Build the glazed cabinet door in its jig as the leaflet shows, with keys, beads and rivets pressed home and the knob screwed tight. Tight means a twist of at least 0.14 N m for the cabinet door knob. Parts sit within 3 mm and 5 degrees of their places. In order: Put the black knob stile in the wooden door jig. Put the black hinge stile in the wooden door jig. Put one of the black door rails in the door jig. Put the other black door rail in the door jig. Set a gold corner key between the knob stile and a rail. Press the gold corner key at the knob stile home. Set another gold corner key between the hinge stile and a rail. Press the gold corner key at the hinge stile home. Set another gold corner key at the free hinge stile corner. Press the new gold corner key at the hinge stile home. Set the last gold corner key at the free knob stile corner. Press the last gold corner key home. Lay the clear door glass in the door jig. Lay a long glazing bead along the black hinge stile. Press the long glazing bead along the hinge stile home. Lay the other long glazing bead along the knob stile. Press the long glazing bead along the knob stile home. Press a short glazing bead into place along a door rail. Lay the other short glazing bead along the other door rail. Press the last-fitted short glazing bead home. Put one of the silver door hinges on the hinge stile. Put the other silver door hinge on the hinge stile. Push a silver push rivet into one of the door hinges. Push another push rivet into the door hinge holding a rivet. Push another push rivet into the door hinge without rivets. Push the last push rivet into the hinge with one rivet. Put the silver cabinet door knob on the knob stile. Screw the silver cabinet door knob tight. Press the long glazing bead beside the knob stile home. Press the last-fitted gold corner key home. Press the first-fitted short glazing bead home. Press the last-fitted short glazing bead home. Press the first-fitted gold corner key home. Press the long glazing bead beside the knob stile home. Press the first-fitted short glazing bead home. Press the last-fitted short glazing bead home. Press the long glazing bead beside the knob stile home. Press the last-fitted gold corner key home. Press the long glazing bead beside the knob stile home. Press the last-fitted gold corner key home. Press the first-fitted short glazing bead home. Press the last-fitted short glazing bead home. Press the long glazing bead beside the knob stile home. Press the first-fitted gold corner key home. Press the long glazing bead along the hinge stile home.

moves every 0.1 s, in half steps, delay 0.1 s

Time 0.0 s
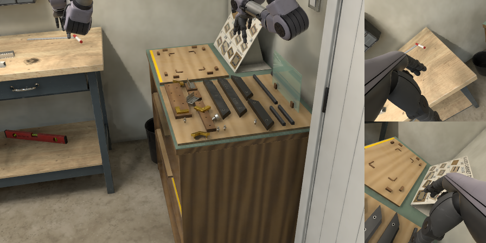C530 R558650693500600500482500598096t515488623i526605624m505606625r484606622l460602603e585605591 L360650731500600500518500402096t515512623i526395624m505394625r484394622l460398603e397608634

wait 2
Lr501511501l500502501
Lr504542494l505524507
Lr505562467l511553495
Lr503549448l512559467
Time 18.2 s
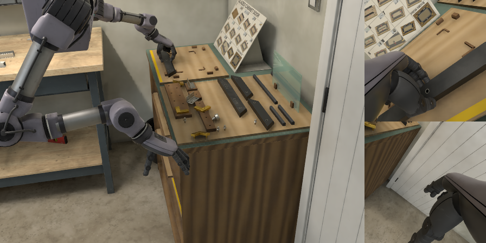C530 R479686504500600490598502518096t515488623i526605624m505606625r484606622l460602603e375636492 L472700758500600500401500483030t515476624i522432626m505432625r488457555l472460551e398616703

hold
L500500500
hold
hold
Lt504468489i499518494m500515494
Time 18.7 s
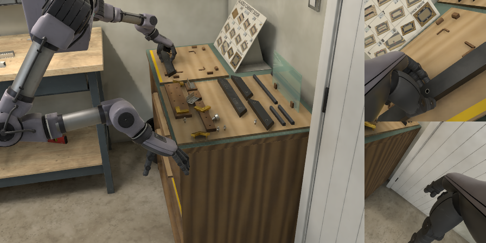C530 R479686504500600490598502518096t515488623i526605624m505606625r484606622l460602603e375636492 L472700758500600500401500483030t515476624i522432626m505432625r488457555l472460551e398616703

Lt501489498i499506499m500505499
L500496500t500501500i500499500m500499500
L500492500
L500476500i500499500
L504460498t500500499i500499500m500499500
L517452477t500503500i500497500m500497500r500500501
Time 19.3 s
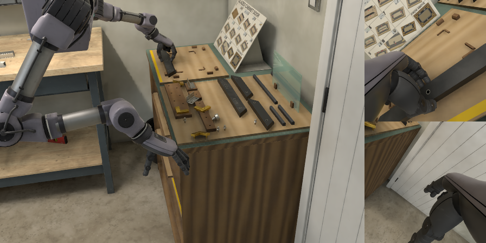C530 R479686504500600490598502518096t515488623i526605624m505606625r484606622l460602603e375636492 L472698758500600500401500483034t515478624i523430626m505430625r488457555l472460551e397614704

L536454449t500506500i501494500m500493500r500502505l500501504
L554464423t500507500i501492500m500491500r500501505l501503505
L565476410t500507500i501491500m500490500r500501505l501502506
L571484404i500495500m500494500r500501505l500501504
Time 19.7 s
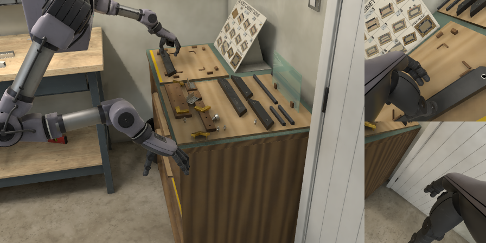C530 R479686504500600490598502518096t515488623i526605624m505606625r484606622l460602603e375636492 L477690752499600500401499483042t515482624i523425626m505425625r488458559l472461553e392607707

L571486404m500499500r500501505l500500503
L569486405499500498500m500501500r500501503
L571488404r500501502l500500501
L571492404
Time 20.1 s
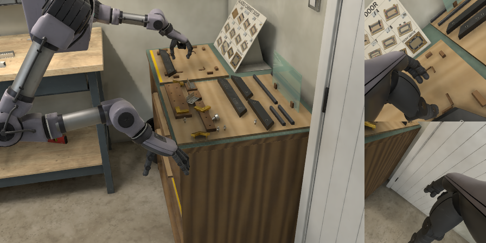C530 R479686504500600490598502518096t515488623i526605624m505606625r484606622l460602603e375636492 L493686730500600500401500483054t515488624i524419626m505419625r489459565l473462559e394619700

L571494404
L567498406
L570500403
L569504405
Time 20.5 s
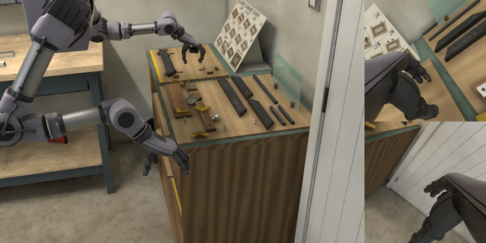C530 R479686504500599490598502518096t515488623i526605624m505606625r484606622l460602603e375637492 L507684711500600500401500483054t515488624i524419626m505419625r489460566l473462559e404636685

L569504405
L569508405
L567510406
L568512404
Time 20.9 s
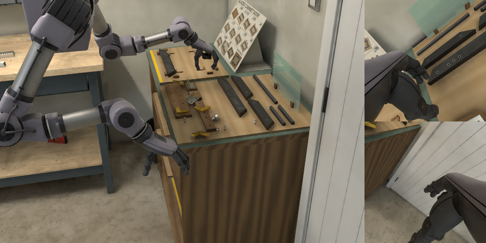C530 R479686504500599490598502518096t515488623i526605624m505606625r484606622l460602603e375637492 L521685691500600500401500483054t515488624i524419626m505419625r489460566l473462559e420648664

L569512405
L568514408
L568516408
L558520418502498499500
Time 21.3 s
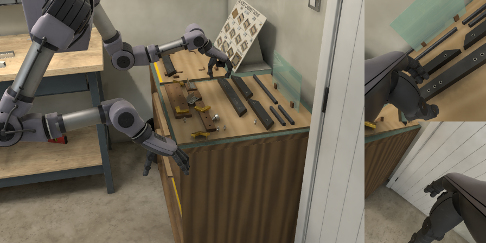C530 R479686504500599490598502518096t515488623i526605624m505606625r484606622l460602603e375637492 L535688672500600500401500483054t515488624i524419626m505419625r489460566l473462559e435650644

L546524434
L528528460
L513528482
L501520497
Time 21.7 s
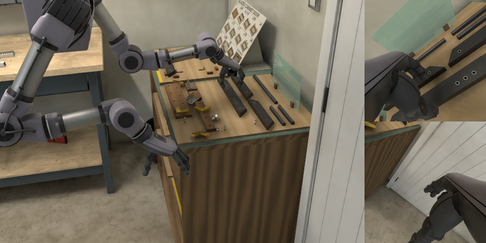C530 R479686504500599490598502518096t515488623i526605624m505606625r484606622l460602603e375636492 L546692658500600500402500483054t515488624i524419626m505419625r489460566l473462559e444647632

L500508500
hold
hold
L501514502
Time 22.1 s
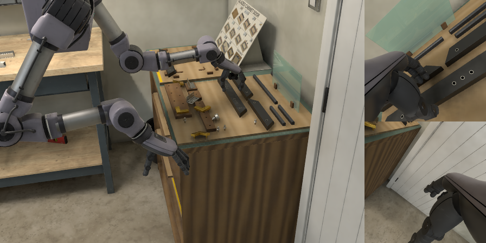C530 R479686504500600490598502518096t515488623i526605624m505606625r484606622l460602603e375636492 L546695657500600500402500483054t515488624i524419626m505419625r489460566l473462559e444647631

L501530502498500501500t500498500i500502499m500502500
L501534502t500495500i500505499m500505500
L501524502t500495500i500505500m500505500
L500514500t500495500i500505500m500505500
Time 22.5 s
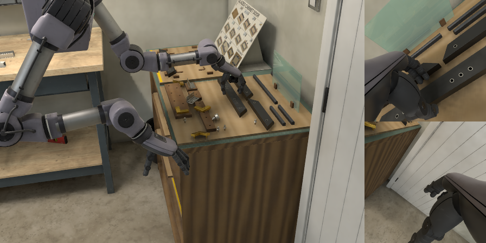C530 R479686504500600490598502518096t515488623i526605624m505606625r484606622l460602603e375636492 L546699658500600500402500483050t515486624i523421625m505421625r489460566l473462559e445647632

Lt500496500i500504500m500505500
Lt500496500i500505500m500505500
Lt500496500i500504500m500505500
Lt500496500i500504500m500505500
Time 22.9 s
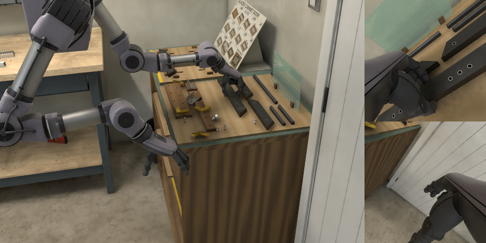C530 R479686504500600490598502518096t515488623i526605624m505606625r484606622l460602603e375636492 L546701658500600500402500482038t515481624i523427625m505428625r489460566l473462559e445647632

Lt500501500i500505500m500505500
Lm500501500
Lt501492498i500502499m500504498
Lt502474494i499508498m500510496r500500498l500500498
Lt504461486i499516495m500517493r500500497
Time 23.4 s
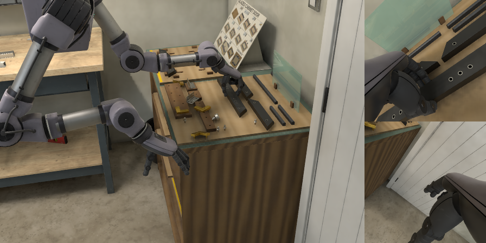C530 R479686504500600490598502518096t515488623i526605624m505606625r484606622l460602603e375636492 L546701658500600500402500483034t515480624i522432625m505432625r489460566l473462559e445647632

Lt504459484i498519494m500519492r500500497l500500497
Lt504459483i498521493m500521491r500500497
Lr500500497l500500498
Lt505460483r500500497l500500498
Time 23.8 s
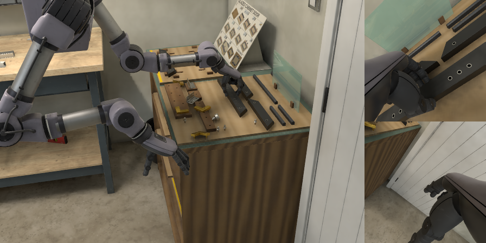C530 R479686504500600490598502518096t515488623i526605624m505606625r484606622l460602603e375636492 L546701657500600500402500482030t515476624i522432625m505432625r489460563l473462556e445647632

Lr500500497l500500498
L501494502
L501474502r500499498l500499498
L497450504
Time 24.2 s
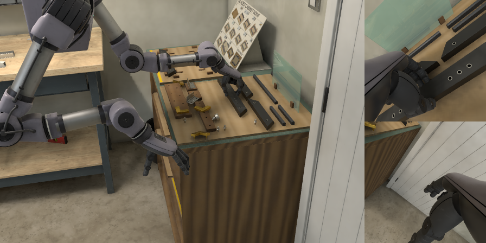C530 R479686504500600490598502518096t515488623i526605624m505606625r484606622l460602603e375636492 L546701657500600500402500482030t515476624i522432625m505432625r489460559l473462554e445647632

L486436517501490502500
L471442534500480504500r500499498l500499499
L454454550500470504500
L446472559500464504500
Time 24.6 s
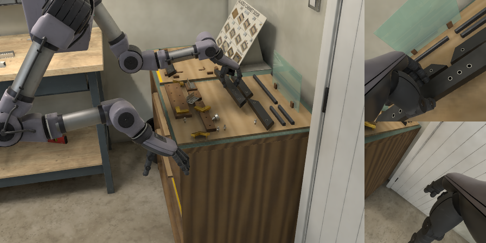C530 R479686504500600490598502518096t515488623i526605624m505606625r484606622l460602603e375636492 L543690661499600500403499476030t515476624i522432625m505432625r488459557l473461552e443648633

L441480564501460506500r500498499l500499499
L441482564501460506500
L440482565501460506500
L441482564501460506500
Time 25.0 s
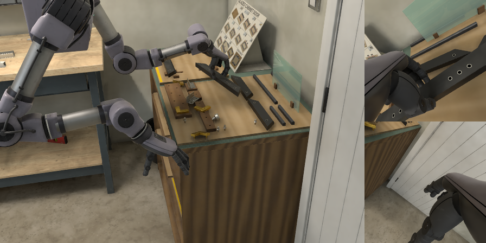C530 R479686504500600490598502518096t515488623i526605624m505606625r484606622l460602603e375636492 L531685673496600500413496451030t515476624i522432625m505432625r488457555l472460551e436650638

L442484561501460506500
L443482563501460506500
L440484562499460507500
L442484561498462505500
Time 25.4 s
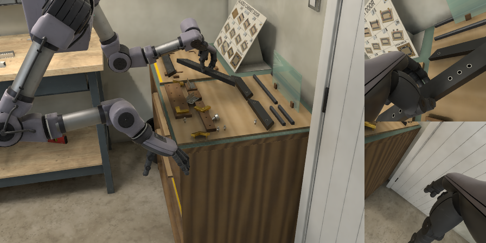C530 R479686504500600490598502518096t515488623i526605624m505606625r484606622l460602603e375636492 L519682686492600498430493429030t515476624i522432625m505432625r488457555l472460551e430651646

L444486560498462505500
L443486558500460504500
L445486557500460504500
L442488557497460504500
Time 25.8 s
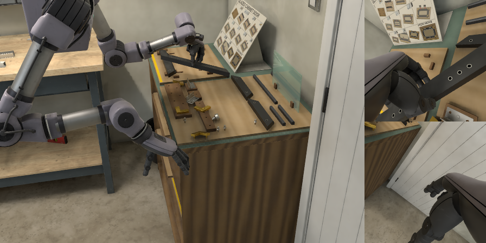C530 R479686504500600490598502518096t515488623i526605624m505606625r484606622l460602603e375636492 L507679698490599495453491412030t515476624i522432625m505432625r488457555l472460551e424650656

L446488555497462504500
L446490555499462503500
L446492552499462503500
L446492552499460503500
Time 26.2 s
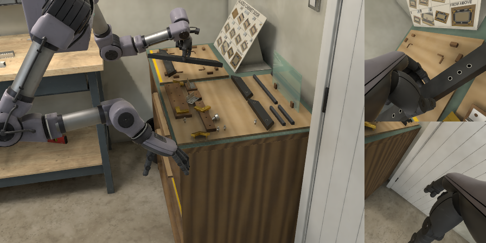C530 R479686504500600490598502518096t515488623i526605624m505606625r484606622l460602603e375636492 L495677709491599490479489403030t515476624i522432625m505432625r488457555l472460551e418647667

L445492550499460503500
L447492549499460503500
L448494547500460500500
L446496548500460500500
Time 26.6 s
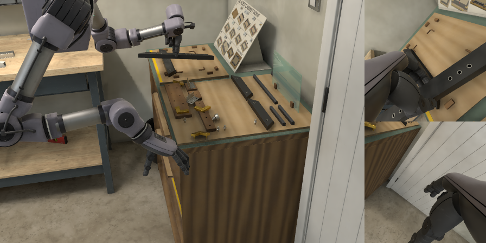C530 R479686504500600490598502518096t515488623i526605624m505606625r484606622l460602603e375636492 L484676719492599487507488401030t515476624i522432625m505432625r488457555l472460551e412641678

L448498542500462500500
L448498542501462502500
L450500541501462502500
L451502540501460502500
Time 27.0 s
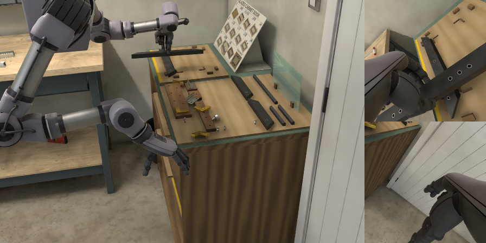C530 R479686504500600490598502518096t515488623i526605624m505606625r484606622l460602603e375636492 L474676728497599486535488407030t515476624i522432625m505432625r488457555l472460551e405634688

L450502538500460500500
L451502536502462499500
L448504535503460501500
L452506533503460501500
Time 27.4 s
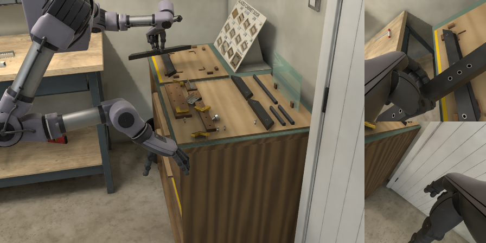C530 R479686504500600490598502518096t515488623i526605624m505606625r484606622l460602603e375636492 L463677736501599486560489420030t515476624i522432625m505432625r488457555l472460551e399625696

L454506532503460501500
L454506532503462501500
L453508530502462504500
L455510529502462504500
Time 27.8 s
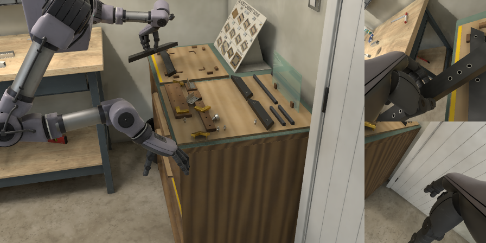C530 R479686504500600490598502518096t515488623i526605624m505606625r484606622l460602603e375636492 L454679742504599489579490440030t515476624i522432625m505432625r488457555l472460551e396617701

L454510528504460503500
L455510527504460503500
L457510526504460503500
L457512526504460503500
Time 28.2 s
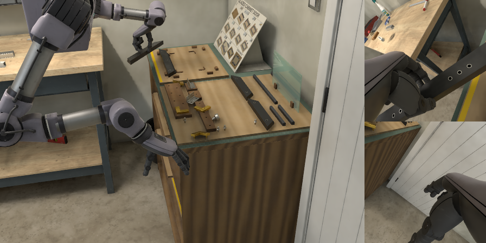C530 R479686504500600490598502518096t515488623i526605624m505606625r484606622l460602603e375636492 L444681748505600492593493464030t515476624i522432625m505432625r488457555l472460551e395613704

L456514524505462504500
L458514523505462504500
L458514523503460505500
L458514523503460505500
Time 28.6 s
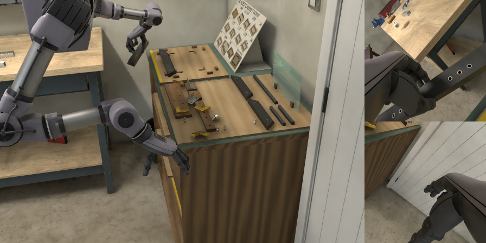C530 R479686504500600490598502518096t515488623i526605624m505606625r484606622l460602603e375636492 L435684753504600496600496492030t515476624i522432625m505432625r488457555l472460551e396613704

L458514523503462505500
L460514522505464504500
L467510518505470504500
L475508513502476504500
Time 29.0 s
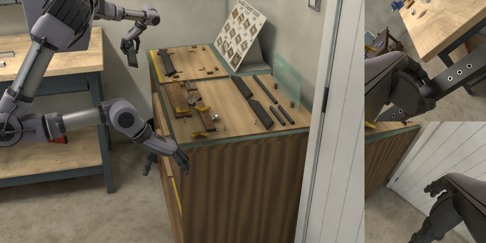C530 R479686504500600490598502518096t515488623i526605624m505606625r484606622l460602603e375636492 L426687758502600499598499519030t515476624i522432625m505432625r488457555l472460551e400615703

L486504508501486502500
Lt506460483
hold
hold
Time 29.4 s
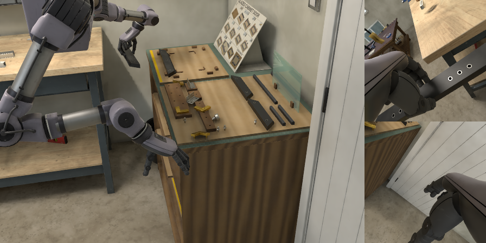C530 R479686504500600490598502518096t515488623i526605624m505606625r484606622l460602603e375636492 L423689760500600500595500530030t515476624i522432625m505432625r488457555l472460551e403616703

B501500500
B506500499
B516501496
B529503492
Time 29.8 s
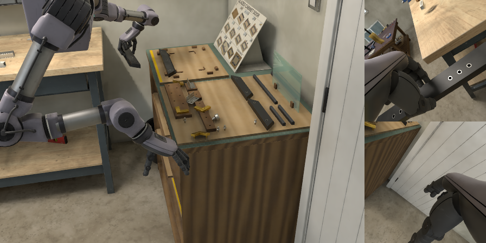C530 R479686504500600490598502518096t515488623i526605624m505606625r484606622l460602603e376636492 L423689760500600500595500530030t515476624i522432625m505432625r488457555l472460551e404616703

B542504488
B551504486
B559504485
B565505483
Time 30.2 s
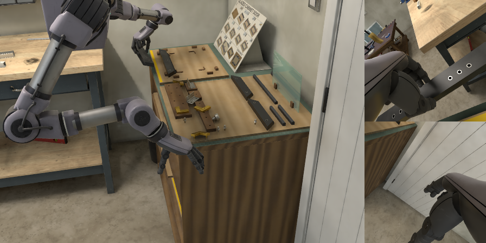C530 R492686505500600490599502515096t515488623i526605624m505606625r484606622l460602603e388636496 L444689763500600500596500527030t515476624i522432625m505432625r488457555l472460551e422616706

B569505482
B568505481
B566505482
B563505483
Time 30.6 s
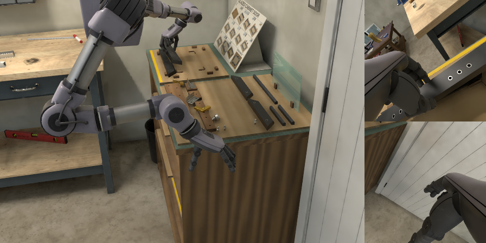C530 R516686506500600490599501510096t515488623i526605624m505606625r484606622l460602603e411636503 L481689766500600500597500522030t515476624i522432625m505432625r488457555l472460551e456616711

B557504485
B548504487
B539503489
B528502492
